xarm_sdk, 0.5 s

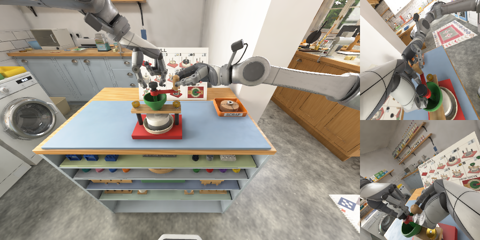R 555 16 220, -22 92 -32, 97 24 -1, 17, tips 15 30 134, 26 63 135, 7 64 135, -12 46 60. L 533 100 220, -1 0 -100, -35 94 0, 23, tips 14 -23 134, 16 -79 135, 7 -47 80, -11 -43 71. Camera 141 1 382, 77 1 -63, 2 -100 0
right.set_servo_cartesian([555.4, 16.3, 220.2, -179.1, -71.5, 102.7])
right.set_gripper_position(136)
right.move_thumb(15.2, 30.4, 134.2)
right.move_index(26.0, 62.9, 135.5)
right.move_middle(6.7, 63.5, 135.0)
right.move_ring(-11.6, 46.3, 59.9)
left.set_servo_cartesian([533.3, 99.9, 219.7, 179.8, -0.6, -159.4])
left.set_gripper_position(191)
left.move_thumb(14.1, -23.3, 133.7)
left.move_index(16.1, -78.6, 135.3)
left.move_middle(6.5, -47.0, 79.8)
left.move_ring(-10.6, -43.4, 70.9)

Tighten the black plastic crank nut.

right.set_servo_cartesian([555.0, 16.2, 220.6, -179.1, -71.5, 102.7])
right.set_gripper_position(14)
right.move_thumb(12.2, 55.5, 125.7)
right.move_index(22.9, 48.4, 129.5)
right.move_middle(6.1, 55.7, 131.2)
right.move_ring(-11.1, 46.1, 60.1)
left.set_servo_cartesian([533.3, 99.2, 219.6, 180.3, -0.1, -108.2])
left.set_gripper_position(188)
left.move_thumb(13.9, -23.8, 133.7)
left.move_index(16.7, -77.6, 135.2)
left.move_middle(6.5, -47.2, 80.1)
left.move_ring(-10.6, -43.3, 71.0)
